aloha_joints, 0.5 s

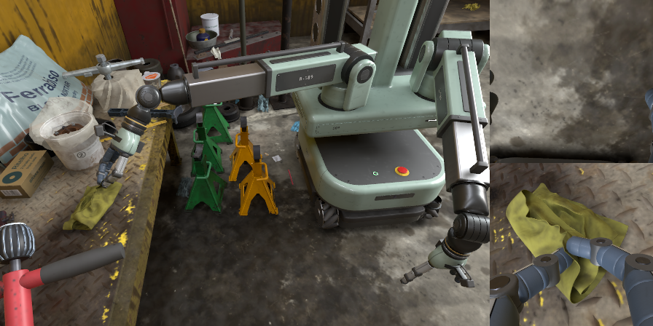R joints 73 93 196 31 -51 66, 364 -888 489, 57 -53 -63, -79 -57 -23, 18, tips 0 -7 144, 12 4 143, -12 53 146. L joints -20 72 157 0 -72 110, 566 -18 196, 0 0 -100, 0 -100 0, 126, tips 0 75 145, 12 -74 147, -12 -74 147. Torso joints 106. Camera 916 -546 1024, -73 3 -68, 8 100 -4
[-0.350, 1.262, 0.157, -0.001, -1.262, 1.920, 1.00, 0.000, 0.075, 0.145, 0.012, -0.074, 0.147, -0.012, -0.074, 0.147, 1.281, 1.618, 0.196, 0.535, -0.882, 1.152, 0.14, 0.000, -0.007, 0.144, 0.012, 0.004, 0.143, -0.012, 0.053, 0.146, 0.106]

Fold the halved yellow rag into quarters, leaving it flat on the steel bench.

[-0.349, 1.262, 0.157, -0.001, -1.262, 1.920, 1.00, 0.000, 0.075, 0.145, 0.012, -0.074, 0.147, -0.012, -0.074, 0.147, 1.248, 1.614, 0.181, 0.426, -0.791, 1.355, 0.03, 0.000, -0.004, 0.143, 0.012, 0.001, 0.142, -0.012, 0.053, 0.147, 0.106]
